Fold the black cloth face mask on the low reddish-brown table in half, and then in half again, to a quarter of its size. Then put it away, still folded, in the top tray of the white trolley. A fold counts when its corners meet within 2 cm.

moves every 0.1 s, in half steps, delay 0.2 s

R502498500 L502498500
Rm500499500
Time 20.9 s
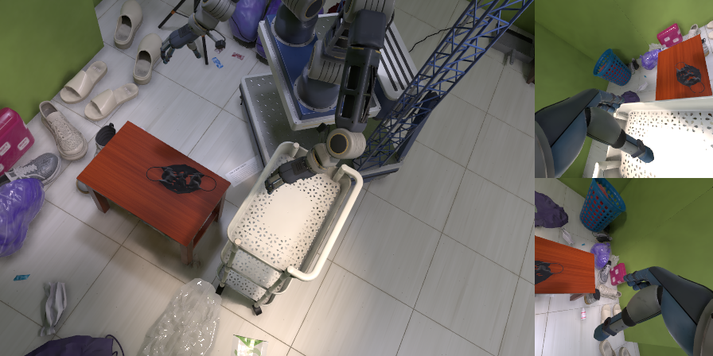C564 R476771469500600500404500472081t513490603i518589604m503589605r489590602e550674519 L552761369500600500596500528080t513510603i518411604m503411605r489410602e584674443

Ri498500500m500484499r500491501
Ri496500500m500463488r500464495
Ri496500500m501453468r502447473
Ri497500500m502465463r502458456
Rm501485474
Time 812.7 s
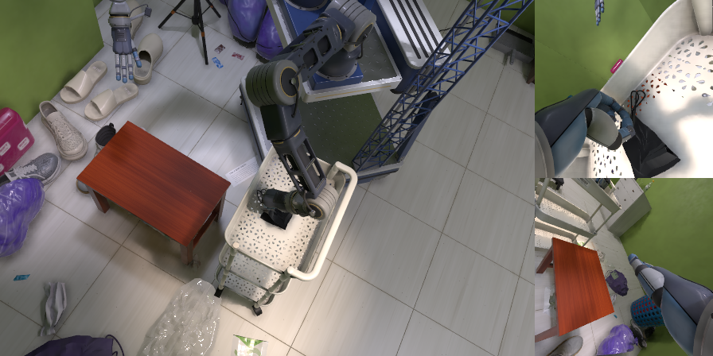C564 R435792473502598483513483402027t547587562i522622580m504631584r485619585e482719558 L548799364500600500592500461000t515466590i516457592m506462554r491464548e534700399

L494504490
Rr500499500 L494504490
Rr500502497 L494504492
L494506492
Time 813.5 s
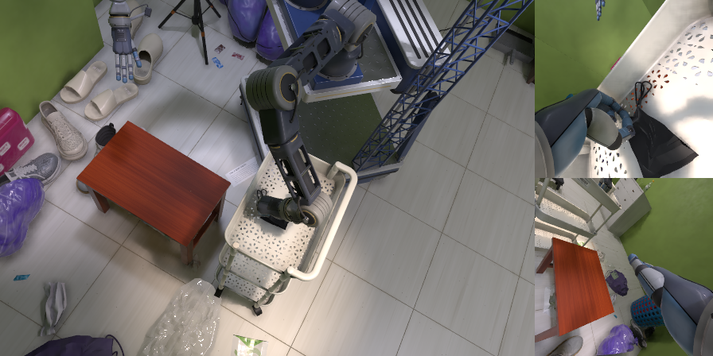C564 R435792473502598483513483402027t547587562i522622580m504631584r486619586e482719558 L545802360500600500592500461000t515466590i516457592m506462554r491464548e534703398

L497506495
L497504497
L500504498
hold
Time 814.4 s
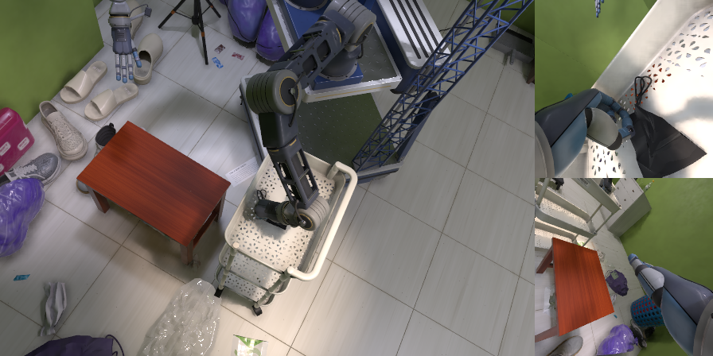C564 R435792473502598483513483402027t547587562i522622580m504631584r486619585e482719558 L544804359500600500592500461000t515466590i516457592m506462554r491464548e535705398

L502490500
L500488500
L500488500
L502486500e495500503
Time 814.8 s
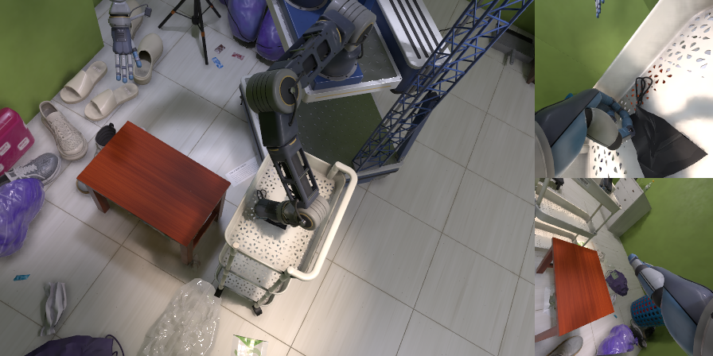C564 R435792473502598483513483402027t547587562i522622580m504631584r486619585e482719558 L544803359500600500592500461000t515466590i516457592m506462554r491464548e535704398

L502486500
L500482500500496500500
L500476498500490502500
Rr500499500 L502472499500482502500
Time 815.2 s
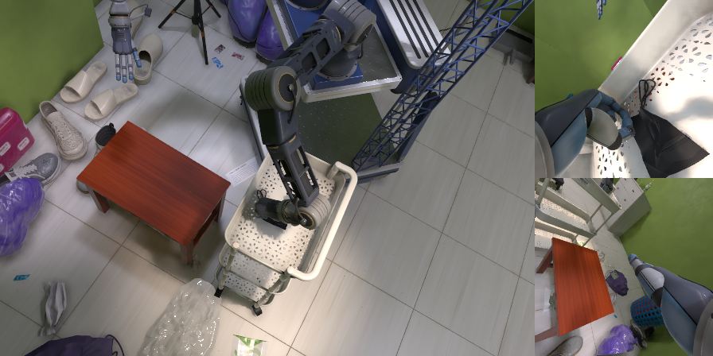C564 R435792473502598483513483402027t547587562i522622580m504631584r486619585e482719558 L544801359500600500592500462000t515466590i516457592m506462554r491464548e534703399

Rr500502497 L502468499500476500500
L500466498500476500500
L500466498500476500500
L500466500500474500500
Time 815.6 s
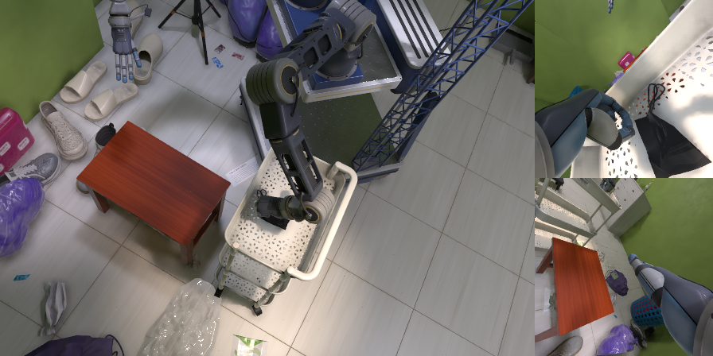C564 R435792473502598483513483402027t547587562i522622580m504631584r486618587e482719558 L544794358500600500597500476000t515466590i516457592m506462554r491464548e534696400

L500466500500476500500
L500472498500480500500
L502480499500486500500
hold
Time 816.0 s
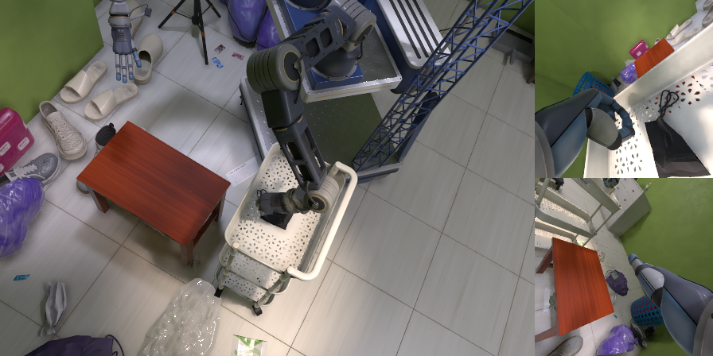C564 R435792473502598483513483402027t547587562i522622580m504631584r486619586e482719558 L544787358499600500600501494000t515466590i516457592m506462554r491464548e533689403

L500496502500498500500
L500498502
hold
hold
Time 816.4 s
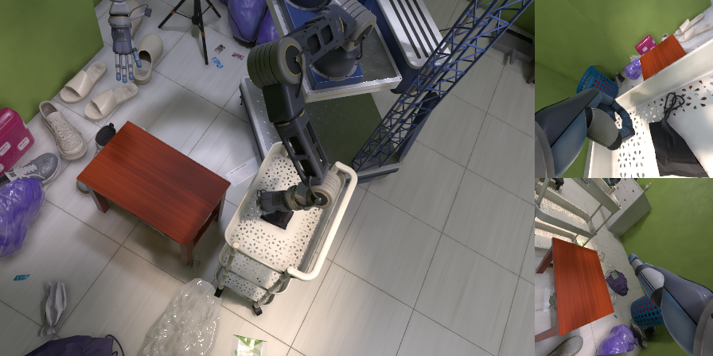C564 R435792473502598483513483402027t547587562i522622580m504631584r486619585e482719558 L544786358500600500600500499000t515466590i516457592m506462554r491464548e533688404

hold
L500496502500492500500t500499499i500501498m500500501
L499494506500482500500t499509502i499490501m500501504r500501503
L496492509500474500500t498520502i497478501m500503505r500502506e485488519
L495490511500470500500t497522501i497476500m500500504
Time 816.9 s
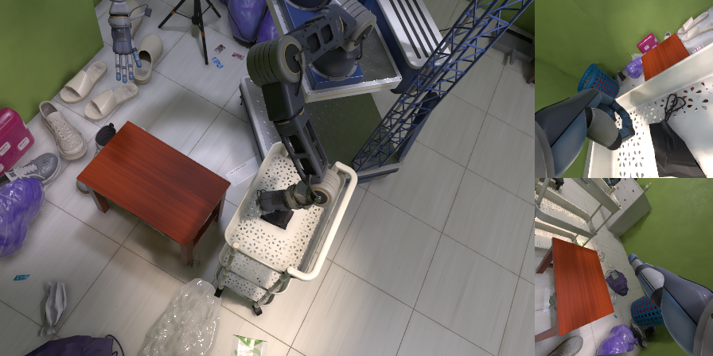C564 R435792473502598483513483402027t547587562i522622580m504631584r486619585e482719558 L543785358500600500600500505000t514467590i516455591m506463555r491464549e533686405

L493490511500468500500t499516500m500500505r500501504
L493490511500466500500t499508499
L493490511500466500500t500503499
L495490511500466500500r500500501
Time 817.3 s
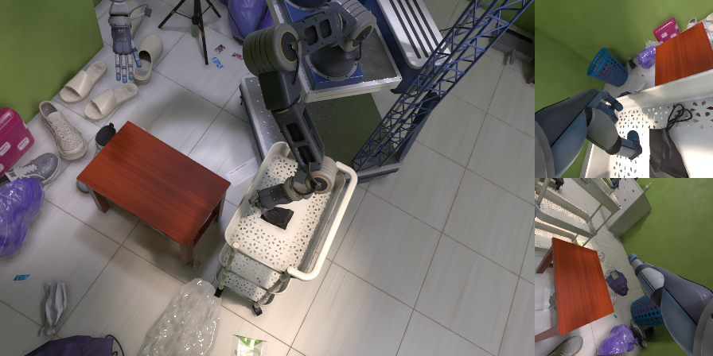C564 R435792473502598483513483402027t547587562i522622580m504631584r486619585e482719558 L542783360500600500596500529029t512489592i513432592m506464561r491466555e530682410

L495490511500466500500t501500500
L493490511500466500500t501500500e480484532
Rr500499500 L493490511500468500500e479486534
Rr500502497 L493490511500468500500e484484533
